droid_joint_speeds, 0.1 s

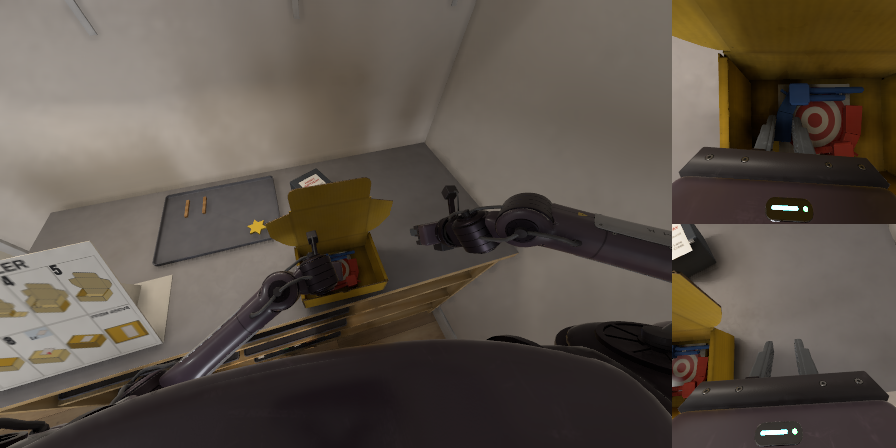R joints 41 91 -64 133 -39 -32 -69, 436 -300 915, 57 5 -82, 9 -100 -1, 30. L joints 10 18 -53 114 -19 -90 -106, 391 -6 826, 41 -1 -91, -2 -100 0, 23. Torso joints 740. Base. Head -9 54. Camera 126 -13 1440, 57 -9 -81, -15 -99 0

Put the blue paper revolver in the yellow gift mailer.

[0.00, 0.00, 0.00, 0.00, 0.00, 0.00, 0.00, 0.73, 0.00, 0.00, 0.00, 0.00, 0.00, 0.00, 0.00, 0.62, 0.000, 0.000, 0.000, 0.00, 0.00, 0.00]
